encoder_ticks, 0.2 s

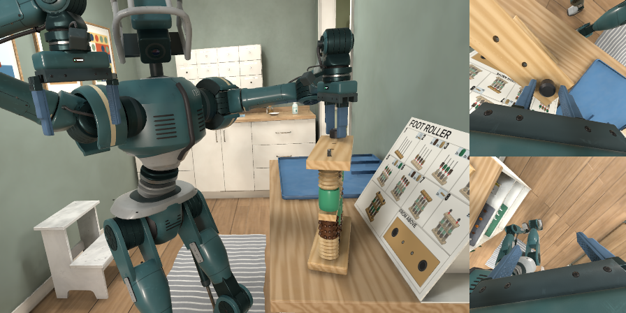R joints 17 119 20 123 -45 102 -141, 259 -326 345, 0 0 -100, 0 -100 0, 110. L joints 94 32 -69 84 -89 113 -75, 505 174 260, 0 0 -100, -80 60 0, 45. Torso joints 406. Base. Camera 841 -560 408, -66 71 -25, 74 67 -7
2237,3405,2270,3446,1535,3207,439,110,3122,2417,1259,3002,1038,3337,1198,45,406,0,0,2048

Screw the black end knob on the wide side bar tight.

2237,3405,2270,3446,1535,3208,439,110,3123,2417,1258,3001,1040,3337,1380,45,406,0,0,2048
